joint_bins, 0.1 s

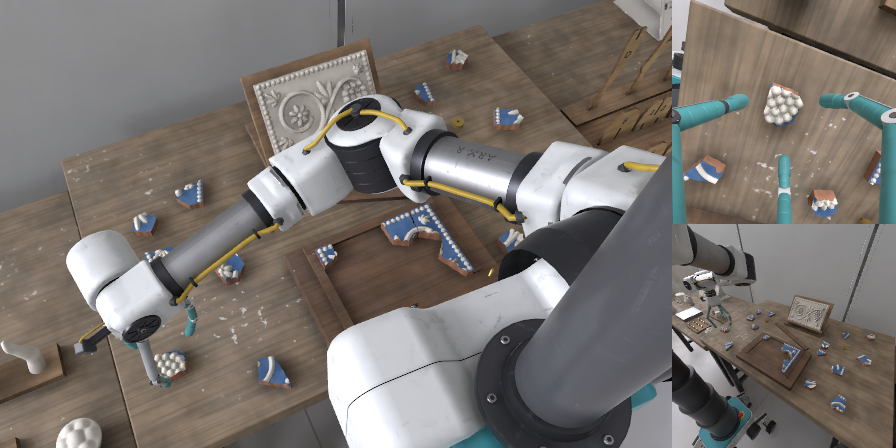R joints 66 -16 -108 82 68 -77 112, 358 292 67, 0 0 -100, 99 -13 0, 90, tips 0 -51 199, 44 26 200, -44 26 199. Torso joints 537. Base. Camera -75 159 997, 50 -21 -84, -38 -93 0

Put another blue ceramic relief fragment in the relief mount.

127 128 128 127 128 129 127 132 128 128 128 128 127 128 128 128 128 128 128 128 128
